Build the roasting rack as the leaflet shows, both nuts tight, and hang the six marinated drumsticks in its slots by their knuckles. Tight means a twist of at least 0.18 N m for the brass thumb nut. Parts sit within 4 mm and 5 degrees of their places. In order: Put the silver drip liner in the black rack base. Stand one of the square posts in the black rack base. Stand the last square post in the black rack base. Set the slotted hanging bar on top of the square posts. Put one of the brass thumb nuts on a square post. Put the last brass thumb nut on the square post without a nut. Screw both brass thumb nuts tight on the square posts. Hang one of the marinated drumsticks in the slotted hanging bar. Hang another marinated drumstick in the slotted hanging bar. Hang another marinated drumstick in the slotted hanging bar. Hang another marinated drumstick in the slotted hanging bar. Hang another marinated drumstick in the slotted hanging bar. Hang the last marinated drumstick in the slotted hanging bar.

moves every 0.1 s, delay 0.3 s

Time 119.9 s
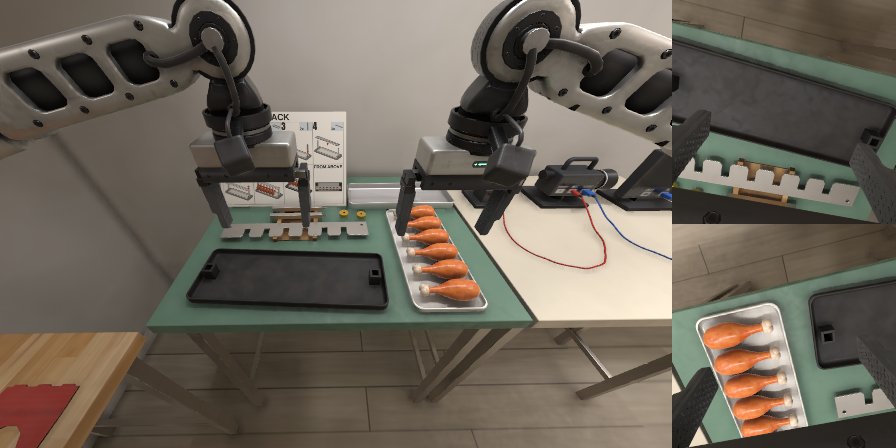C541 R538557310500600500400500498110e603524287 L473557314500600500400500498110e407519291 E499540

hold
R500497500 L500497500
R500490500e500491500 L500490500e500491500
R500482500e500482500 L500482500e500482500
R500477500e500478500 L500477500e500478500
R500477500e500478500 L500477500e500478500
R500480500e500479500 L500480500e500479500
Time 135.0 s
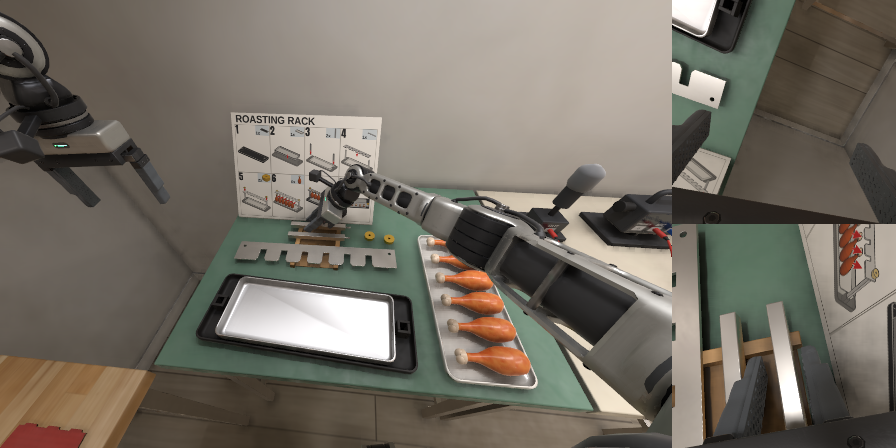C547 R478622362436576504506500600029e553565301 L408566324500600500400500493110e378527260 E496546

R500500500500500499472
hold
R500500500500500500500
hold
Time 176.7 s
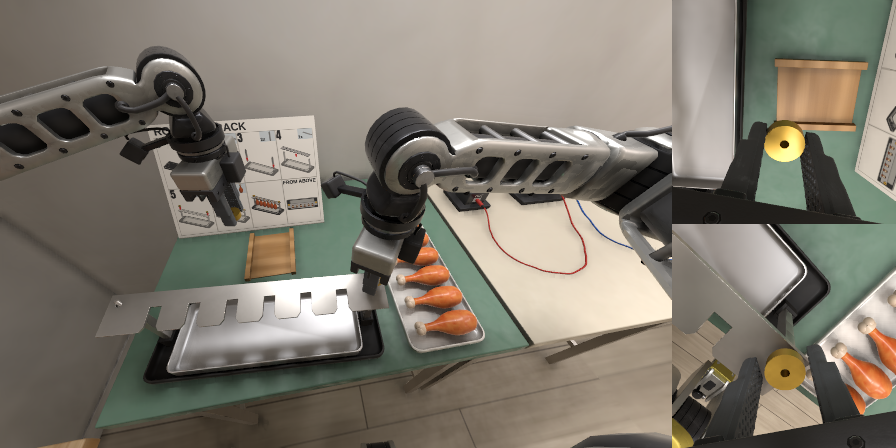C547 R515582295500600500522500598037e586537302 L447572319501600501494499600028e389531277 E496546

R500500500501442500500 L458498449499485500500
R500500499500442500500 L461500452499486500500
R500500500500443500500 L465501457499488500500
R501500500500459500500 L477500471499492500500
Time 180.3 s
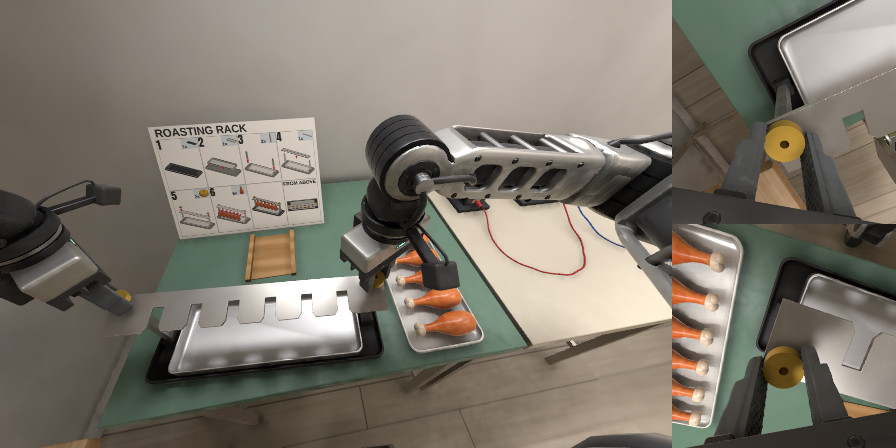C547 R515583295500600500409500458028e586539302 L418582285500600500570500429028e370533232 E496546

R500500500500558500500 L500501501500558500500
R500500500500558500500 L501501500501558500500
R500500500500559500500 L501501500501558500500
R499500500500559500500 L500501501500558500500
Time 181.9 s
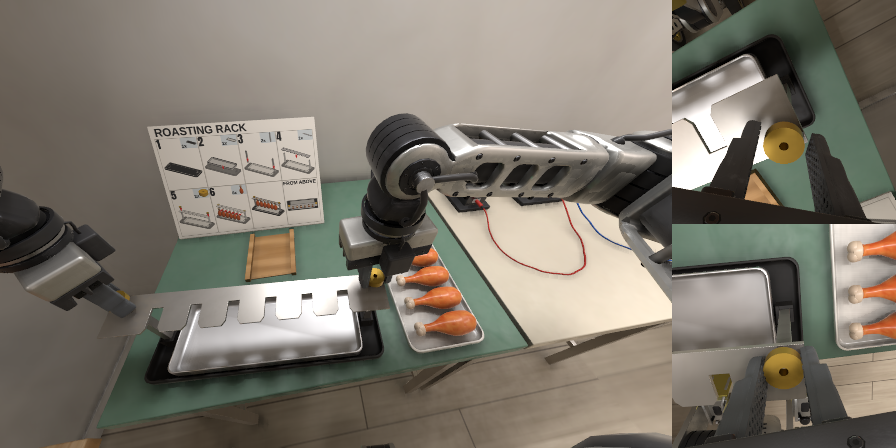C547 R515583295500600500600500502027e586538302 L419582285500600500409500542037e370532233 E496546

R500500500500558501500 L500500500500442500500
R500500500499554501514e501499499 L500500500500442500500
R500500500499534500510 L500500500500442500500
R500500500500508500500 L500500500500442500500
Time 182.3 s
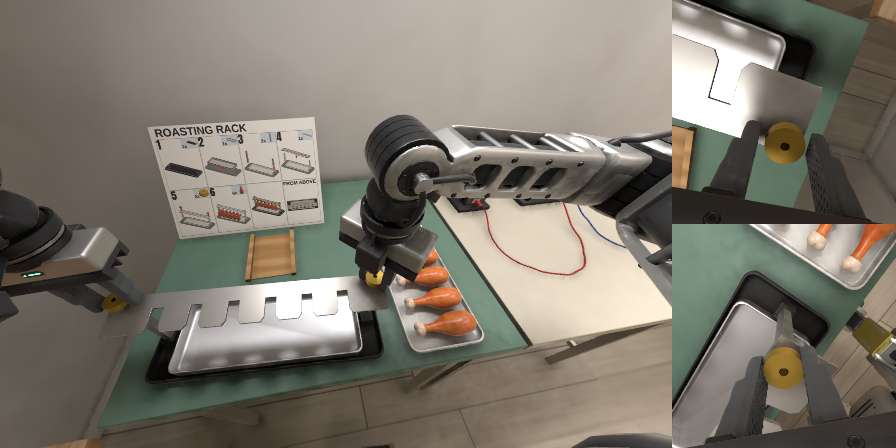C547 R515583295500600501565501424027e586538302 L419582285500600500409500457037e370533232 E496546

R500500500500477500500 L500500500500441500500
R500500500500453500500 L500500500500441500500
R500500500500444500500 L500500500500442500500
R500500500501442500500 L500500500500442500500
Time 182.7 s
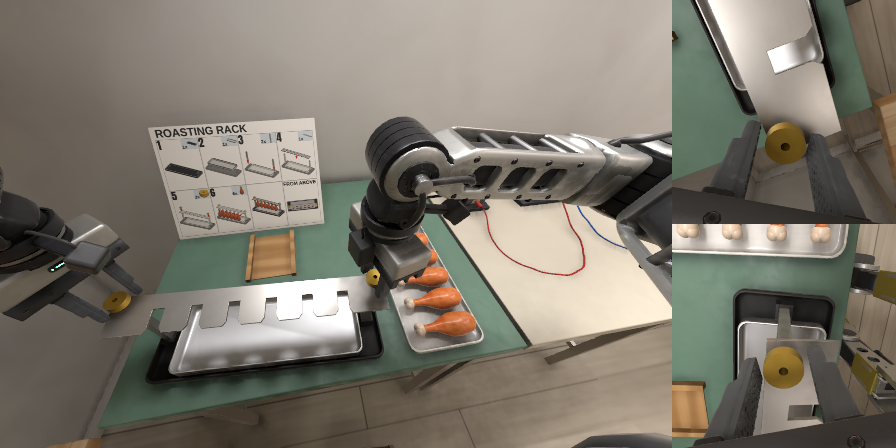C547 R515583295500600500553500415037e587538302 L419583285500600500476500403037e370533232 E496546

R500500500501441500500 L500500500500442500500
R500500500500441500500 L500500500500442500500
R500500500500442500500 L500500500500442500500
R500500500500442500500 L500500500500441500500
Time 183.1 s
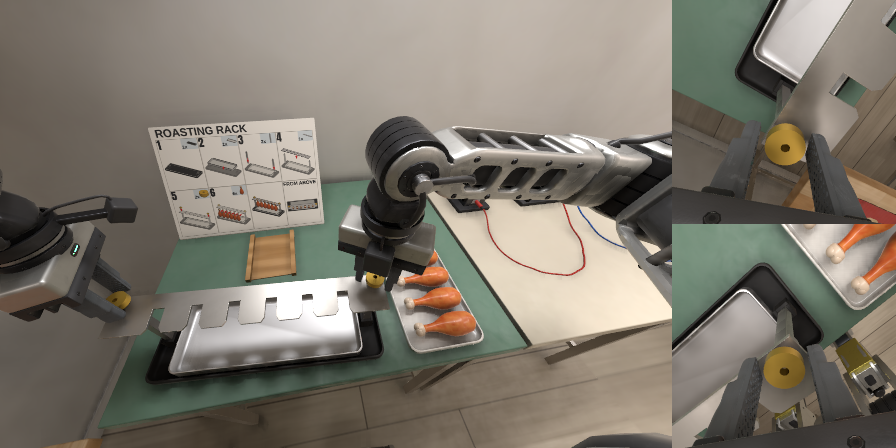C547 R515583295500600500600500498037e587539302 L419583285500600500569500427037e370533232 E496546

R500500500500442500500 L500500500500441500500
R500500500500442500500 L500500500500442500500
R500500500500442500500 L500500500500442500500
R500500500500442501500 L500500500500442500500
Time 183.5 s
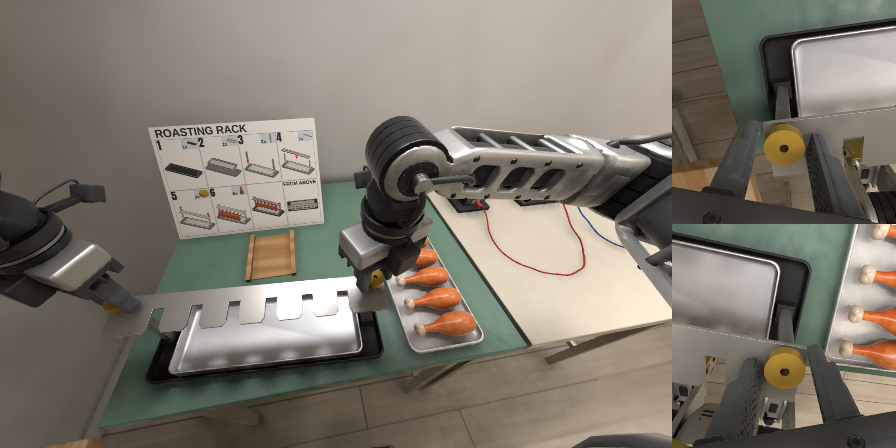C547 R515583295500600500565500576037e586539302 L419583285501600500600499508037e370533232 E496546

R500500500500441501500 L500500500500442500500
R500500500501441500500 L500500500500442500500
R500500500501442500500 L500500500500442500500
R500500500500442500500 L500500500499442500500
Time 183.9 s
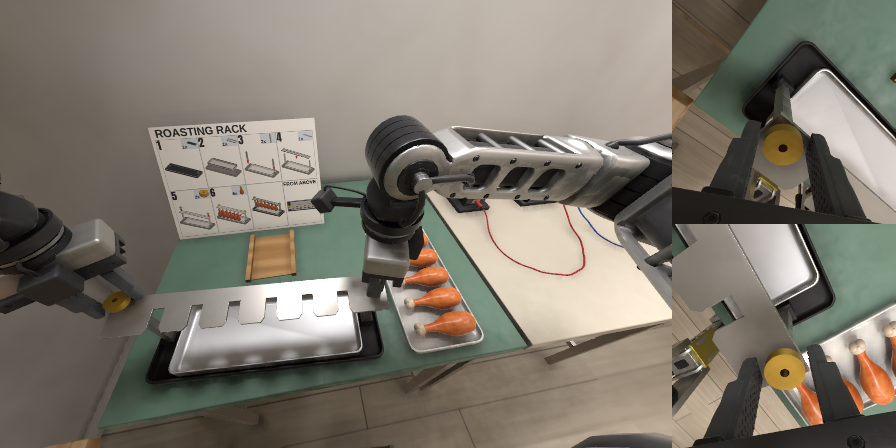C547 R515583295499600500482500598037e587539302 L419583285500600501557499582037e370533232 E496546

R500500500500442500500 L500500500499441500500
R500500500500442500500 L500500500500445500482
R500500500501442500500 L500500500500466500500
R500500500501442500500 L500500500500493500500
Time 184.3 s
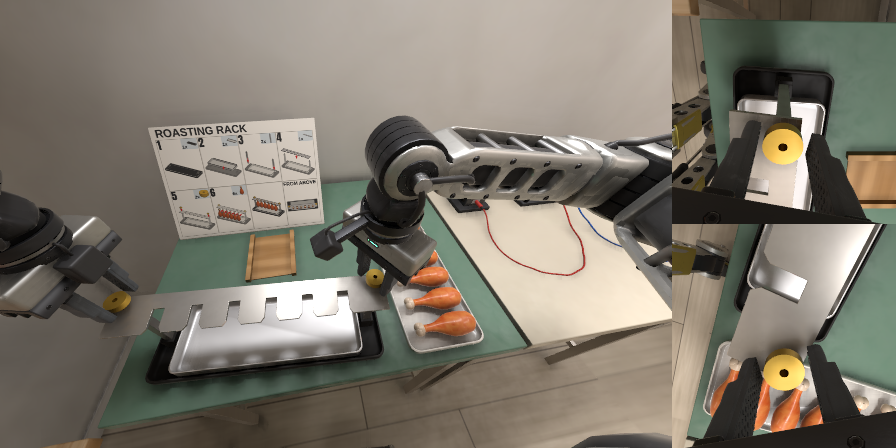C547 R515583295500600500418500558037e586539302 L419583285500600500483500598037e370534232 E496546

R500500500500441500500 L500500500500523500500
R500500500500441500500 L500501500500547500500
R500500500500442500500 L500501500500557500500
R500500500500442500500 L500500500500558500500e499500500
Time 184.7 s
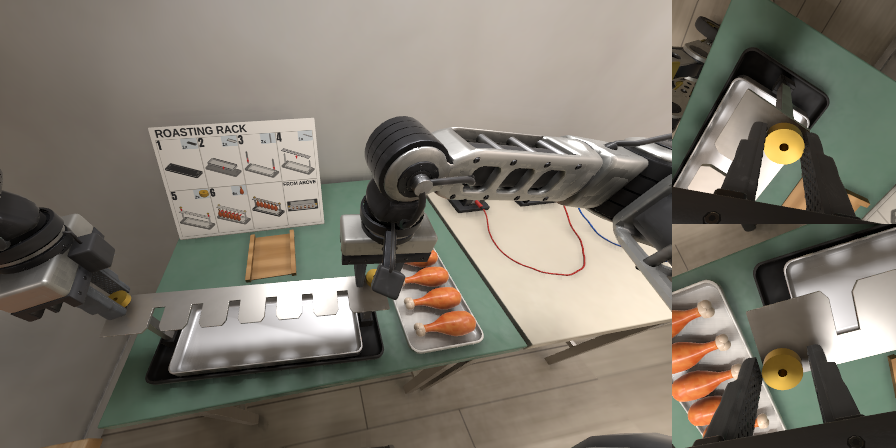C547 R515583295500600500404500473037e586539302 L419583285500600500469500595028e370534232 E496546

R500500501500442500500 L500500500500558500500
R500500501501446500500 L500500500500554500500
R500500500501466500500 L500500500501534500500e499499500
Re500497501 L500500500501512500500
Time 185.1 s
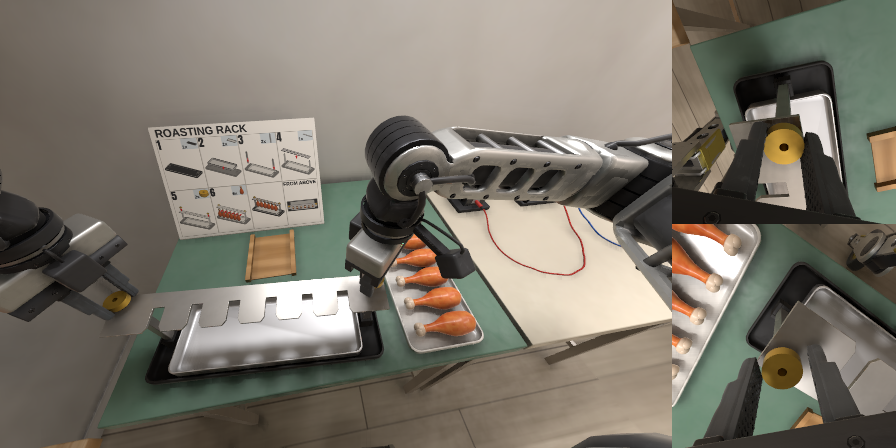C547 R515583295500600500461500408037e586539302 L419583285500600500553500585028e370534232 E496546

Re500497502 Le500496499
hold
hold
hold
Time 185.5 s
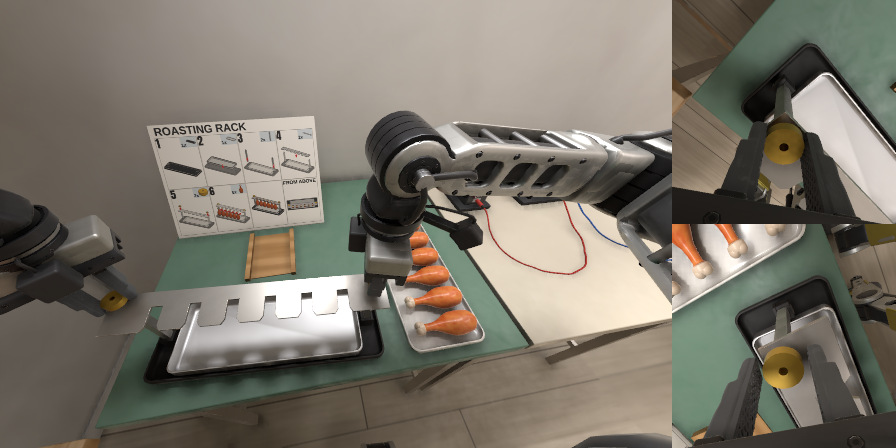C547 R515582295500600500489500401037e586538302 L419582285500600500576500565028e370533232 E496546

R500500500500500500482 L500500500500525499500
R500500500500504500500 L500501500500549499500
R500500500500524500500 L500501501500557500500
R500500500500546500500 L500500501500558500500
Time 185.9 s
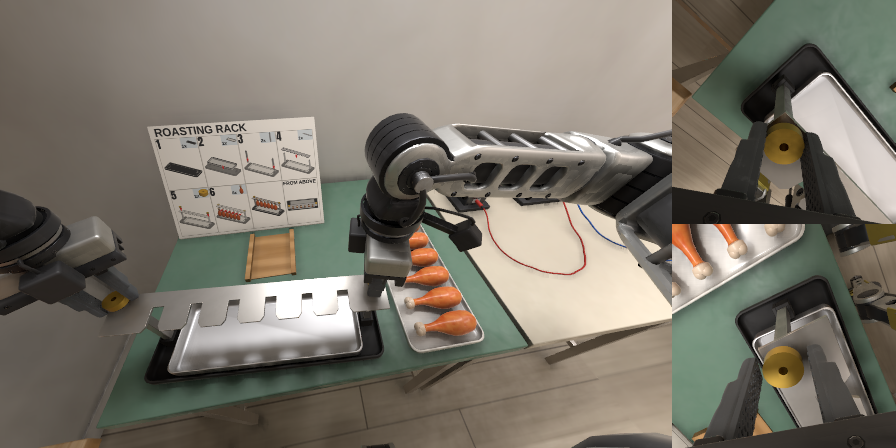C547 R515583295500600500489500401033e586538302 L419582285500600500585500553028e370532232 E496546

R500500500499556500500 L500500500500559500500
R500500500499558500500 L501500500501559500500
R500500500500559500500e502498500 L501501500501558500500
R500500500500559500500 L500501500500558500500
